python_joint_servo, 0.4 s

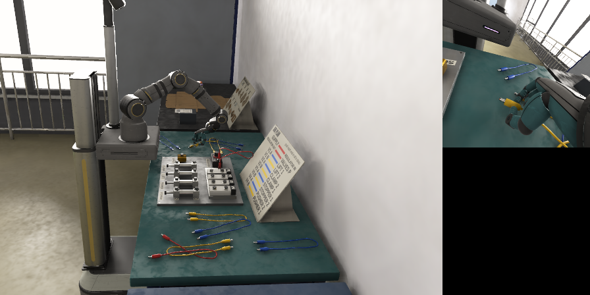R joints -31 58 -19 82 -143 -83 43, 384 157 34, -19 -23 -95, -77 64 0, 2, tips 14 28 90, 16 47 91, 6 38 53. Torso joints 594. Base. Camera 285 -1752 832, 11 92 -39, 99 -10 6
arm.servo_j([-0.539, 1.006, -0.331, 1.423, -2.496, -1.451, 0.751])
arm.gripper.move(0.002)
arm.move_thumb(0.014, 0.028, 0.090)
arm.move_index(0.016, 0.047, 0.091)
arm.move_middle(0.006, 0.038, 0.053)
torso.move(0.594)
base.move(0.000, 0.000, 0.000)

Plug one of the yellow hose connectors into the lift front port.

arm.servo_j([-0.362, 0.618, -0.384, 1.960, -2.387, -1.206, 0.310])
arm.gripper.move(0.000)
arm.move_thumb(0.018, 0.045, 0.081)
arm.move_index(0.020, 0.030, 0.080)
